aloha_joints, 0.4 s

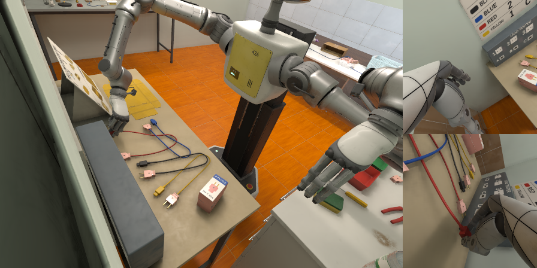R joints 103 45 -127 88 -141 -10 -155, 698 -111 65, 55 5 -83, -3 100 4, 6, tips 16 35 134, 17 66 135, 7 48 68, -11 46 60. L joints -12 79 52 130 88 -95 29, 413 532 344, 0 0 -100, -100 0 0, 104, tips 9 10 133, 25 -112 135, 6 -113 135, -11 -113 131. Torso joints 683. Base. Camera 834 571 686, -50 -54 -67, -81 57 14
[-0.207, 1.383, 0.902, 2.261, 1.542, -1.666, 0.501, 1.00, 0.009, 0.010, 0.133, 0.025, -0.112, 0.135, 0.006, -0.113, 0.135, -0.011, -0.113, 0.131, 1.797, 0.791, -2.214, 1.535, -2.458, -0.173, -2.710, 0.06, 0.016, 0.035, 0.134, 0.017, 0.066, 0.135, 0.007, 0.048, 0.068, -0.011, 0.046, 0.060, 0.683, 0.000, 0.000, 0.000]

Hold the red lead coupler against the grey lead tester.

[-0.207, 1.383, 0.902, 2.261, 1.542, -1.666, 0.501, 1.00, 0.009, 0.010, 0.133, 0.025, -0.112, 0.135, 0.006, -0.113, 0.135, -0.011, -0.113, 0.131, 1.802, 0.768, -2.230, 1.496, -2.464, -0.199, -2.685, 0.00, 0.020, 0.075, 0.114, 0.026, 0.025, 0.111, 0.007, 0.048, 0.068, -0.011, 0.046, 0.060, 0.683, 0.000, 0.000, 0.000]
